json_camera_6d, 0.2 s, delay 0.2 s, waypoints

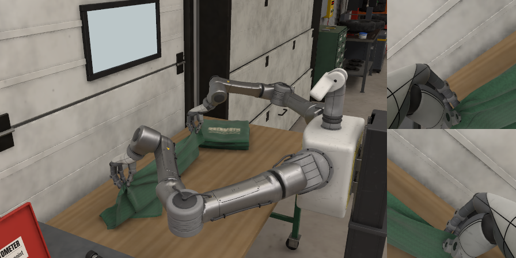R 8 9 1957, -1 92 38, -89 -18 41, 3, tips 17 43 133, 25 62 135, 7 62 136, -11 56 131. L -252 198 1475, -1 93 37, 90 17 -40, 4, tips 17 -40 134, 25 -61 136, 7 -61 135, -11 -57 133. Base. Camera 1697, -1 -93 -37
{"right": {"position": [0.008, 0.009, 1.957], "rotation": [-0.447, 0.337, -0.829, -0.894, -0.180, 0.409], "gripper": 0.003, "thumb": [0.017, 0.043, 0.133], "index": [0.025, 0.062, 0.135], "middle": [0.007, 0.062, 0.136], "ring": [-0.011, 0.056, 0.131]}, "left": {"position": [-0.252, 0.198, 1.475], "rotation": [0.437, -0.335, 0.835, 0.899, 0.169, -0.403], "gripper": 0.004, "thumb": [0.017, -0.040, 0.134], "index": [0.025, -0.061, 0.136], "middle": [0.007, -0.061, 0.135], "ring": [-0.011, -0.057, 0.133]}, "base": [0.000, 0.000, 0.000]}

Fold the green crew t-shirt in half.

{"right": {"position": [0.026, 0.038, 1.958], "rotation": [-0.440, 0.337, -0.832, -0.898, -0.152, 0.413], "gripper": 0.000, "thumb": [0.018, 0.055, 0.129], "index": [0.024, 0.054, 0.132], "middle": [0.006, 0.058, 0.134], "ring": [-0.011, 0.056, 0.131]}, "left": {"position": [-0.233, 0.227, 1.476], "rotation": [0.443, -0.332, 0.833, 0.897, 0.161, -0.413], "gripper": 0.000, "thumb": [0.019, -0.057, 0.128], "index": [0.023, -0.051, 0.133], "middle": [0.006, -0.056, 0.133], "ring": [-0.011, -0.056, 0.131]}, "base": [0.000, -0.001, 0.001]}
